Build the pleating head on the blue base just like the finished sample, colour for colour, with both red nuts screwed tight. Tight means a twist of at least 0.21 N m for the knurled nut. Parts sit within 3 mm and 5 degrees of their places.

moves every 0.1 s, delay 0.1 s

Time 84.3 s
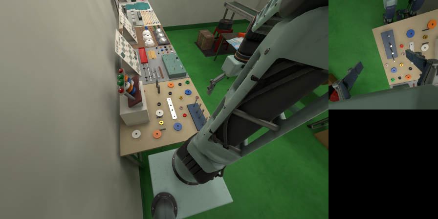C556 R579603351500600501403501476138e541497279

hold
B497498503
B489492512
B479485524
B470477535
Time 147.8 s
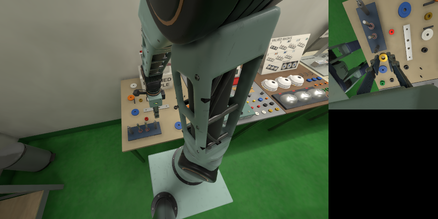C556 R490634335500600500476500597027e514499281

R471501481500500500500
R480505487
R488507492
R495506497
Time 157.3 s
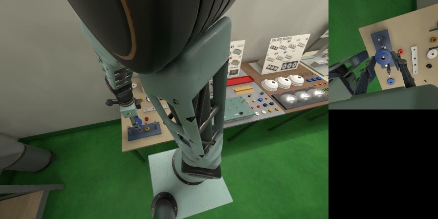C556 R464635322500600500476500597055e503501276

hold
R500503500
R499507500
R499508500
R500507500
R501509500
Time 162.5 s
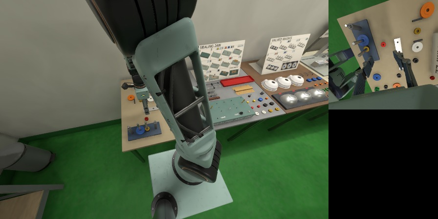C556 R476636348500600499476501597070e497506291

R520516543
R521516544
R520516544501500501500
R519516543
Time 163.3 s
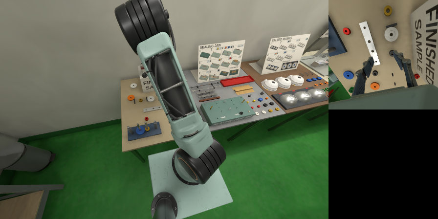C556 R493650386500600499476501597070e494524321

R506511513
R503508506
R500504502
hold
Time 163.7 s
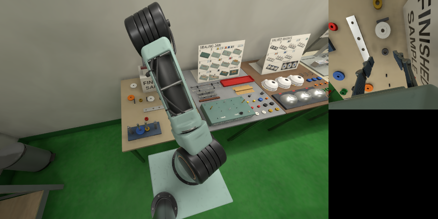C556 R497655395500600499476501597070e495529327

hold
hold
R500506501500500500478
R500512502
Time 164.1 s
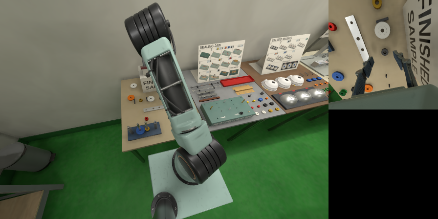C556 R497656395500600500476500597070e495529327

R499518503
R499520503
R499520502
R500516501
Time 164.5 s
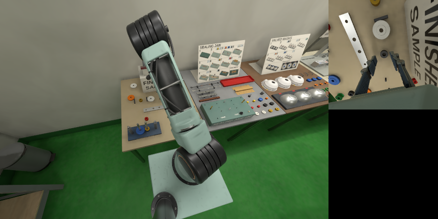C556 R497663396500600499476501597048e494534331

R500511500
R500507500
R500504500
hold
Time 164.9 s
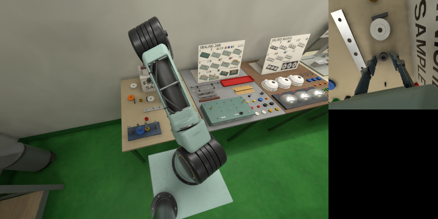C556 R497668396500600499476501597048e494537333

hold
hold
R500500500500500500470
hold
hold
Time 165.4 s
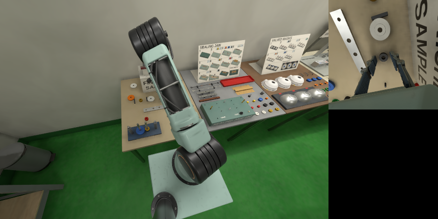C556 R497669396500600500476500597046e494537333

hold
hold
hold
R500495500
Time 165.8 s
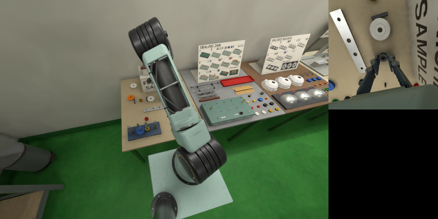C556 R497669396500600500476500597027e494537333

R499487499
R496479492
R492474481
R486472470
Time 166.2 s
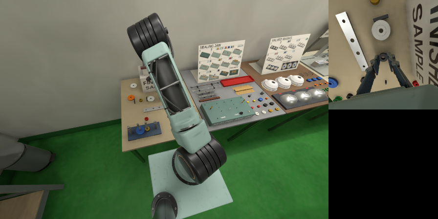C556 R496664395500600500476500597027e494534330

R482473462
R481476458
R480477456
R480477456
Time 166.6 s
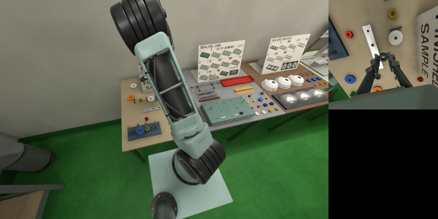C556 R489652379500600501476499597027e493520316

R480477455
R480478456
R480478455499500499500
R480480456
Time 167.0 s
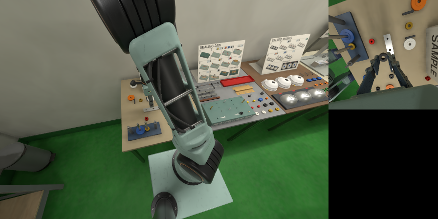C556 R482643362499600500476500597027e495510298

R480481455
R480485455
R479491455
R481497459
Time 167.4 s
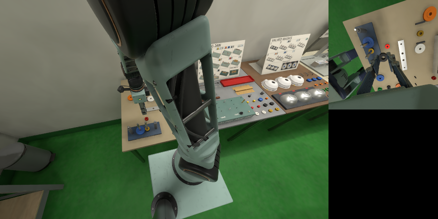C556 R473634342500600500476500597027e502503283

R485501467
R489504476
R494507486
R497507494
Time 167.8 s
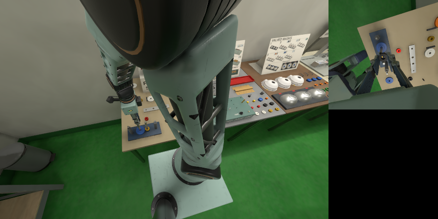C556 R465633324500600500476500597027e505501277

R499504499
hold
hold
hold
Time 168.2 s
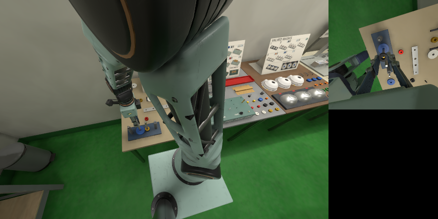C556 R464635322500600499476501597027e503501277

hold
R500502500
R500505500
R500507500
R500507500
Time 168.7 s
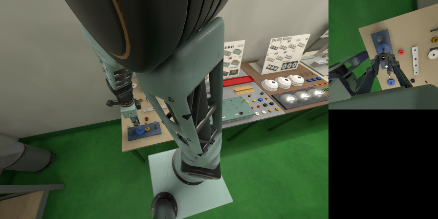C556 R464637322500600499476501597027e502502277

R500508500
R500512500
R500520500
R500527500
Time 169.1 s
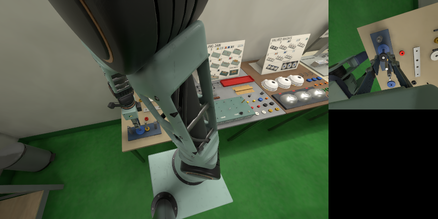C556 R464642322500600499476501597027e499503279

R500529500
R500527500
R500523500
R500519500
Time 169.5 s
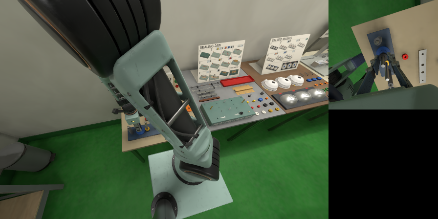C556 R464654323500600500476501597027e490508284

R500514500
R500509500
R500504500
hold
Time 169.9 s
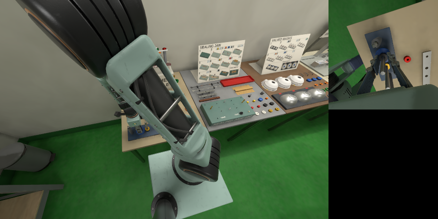C556 R464660323500600499476501597027e485512288

hold
hold
R500500500500500500540
R500500500500500500540
R500500500500500500540
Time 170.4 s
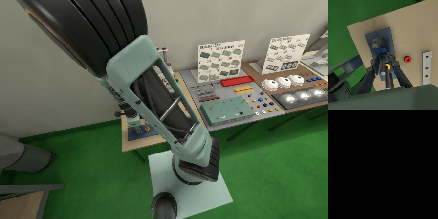C556 R464660322500600499476501597030e485512288

R500500500500500500540
R500500500500500500529
hold
hold
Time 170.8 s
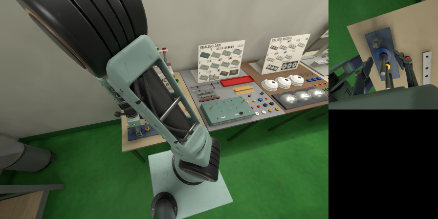C556 R464660322500600499476501597076e485512288

hold
R500495500
R500487500
R500476501
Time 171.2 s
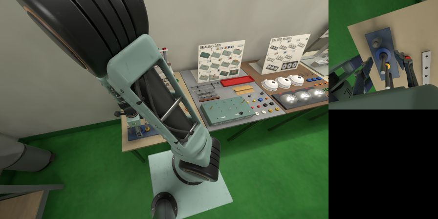C556 R464658322500600499476501597076e486511288

R501465504
R503461509
R506466515
R507474521
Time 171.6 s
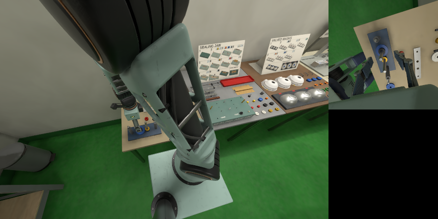C556 R465643325499600500476500597076e495505281

R507483522e505498501
R509489527
R511492535
R514494543
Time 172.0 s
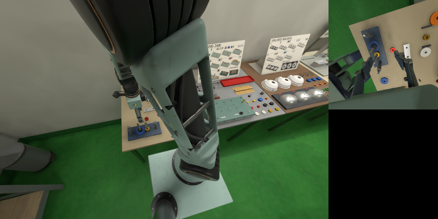C556 R468636335500600499476500597076e500503282

R514498549
R512504553
R509511552
R506517551
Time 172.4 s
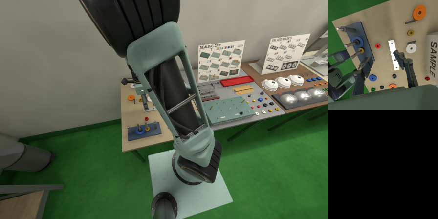C556 R474636359500600499476501597076e495508293

R504522549
R502525549
R500525546
R501523541
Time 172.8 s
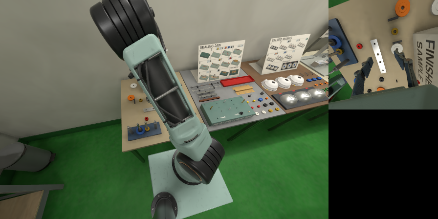C556 R476646380501600498476502597076e488520311

R501521534
R500517524
R499514513
R499509505
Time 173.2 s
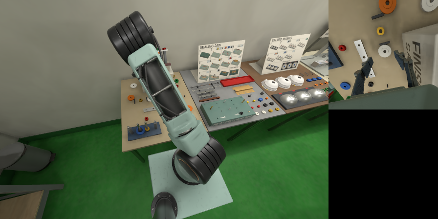C556 R476654393501600499476502597076e486532323

R499504501
hold
hold
hold
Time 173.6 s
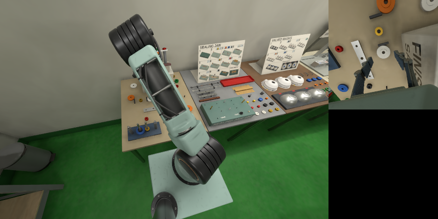C556 R476656394500600499476501597076e485534325

R500505500
R500512500
R500518500
R499521500
